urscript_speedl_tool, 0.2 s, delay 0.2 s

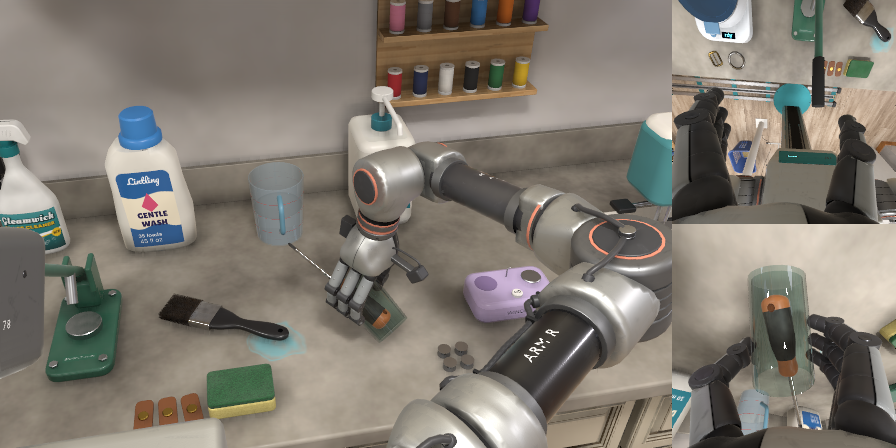R 34 689 767, -12 99 10, -63 0 -78, 60, tips 0 -42 145, 23 34 147, 0 36 146, -23 34 146. L -448 352 555, 0 100 0, 98 0 18, 126, tips 0 76 145, 23 -74 147, 0 -74 147, -23 -74 147. Base. Camera 1670, -1 58 81, 100 1 0

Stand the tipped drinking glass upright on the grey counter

speedl(in_tool([0.045, 0.018, -0.038, -0.08, -0.71, -0.14]), a=5) # right
rq_move(165) # right
set_thumb([0.000, 0.000, 0.000]) # right
set_index([0.000, 0.000, 0.000]) # right
set_middle([0.000, 0.000, 0.000]) # right
set_ring([0.000, 0.000, 0.000]) # right
speedl(in_tool([0.000, 0.000, 0.000, 0.00, 0.00, 0.00]), a=5) # left
rq_move(0) # left
set_thumb([0.000, 0.000, 0.000]) # left
set_index([0.000, 0.000, 0.000]) # left
set_middle([0.000, 0.000, 0.000]) # left
set_ring([0.000, 0.000, 0.000]) # left
set_base([0.000, 0.000, 0.00])
